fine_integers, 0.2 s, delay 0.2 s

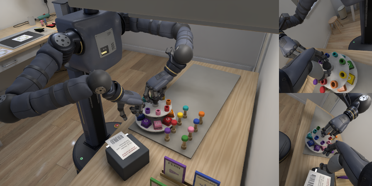R 444 -246 948, 0 0 -100, 37 93 0, 32, tips 15 23 124, 24 70 125, 7 71 125, -10 40 66, -21 39 59. L 459 -92 935, 0 0 -100, 64 77 0, 29, tips 15 -24 124, 24 -68 126, 6 -68 126, -10 -42 56, -22 -41 51. Base. Camera 838 -717 1479, -49 66 -58, 82 57 -4
44370,-24551,94840,5920,30847,-14,3213,1523,2322,12443,2386,7011,12548,655,7058,12487,-992,3993,6612,-2097,3875,5938,45905,-9158,93501,-10728,-29489,38,2867,1458,-2426,12445,2361,-6808,12577,626,-6777,12576,-996,-4250,5600,-2162,-4135,5087,0,0,0

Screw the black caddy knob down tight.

44357,-24536,94854,5919,30844,-16,3226,1516,2276,12459,2390,7017,12546,658,7134,12564,-996,3984,6611,-2076,3872,5935,45902,-9107,93498,-10701,-29510,-5,4193,1460,-1925,12446,2341,-7512,12573,627,-7580,12573,-994,-4096,6181,-2115,-3984,5565,0,-3,2
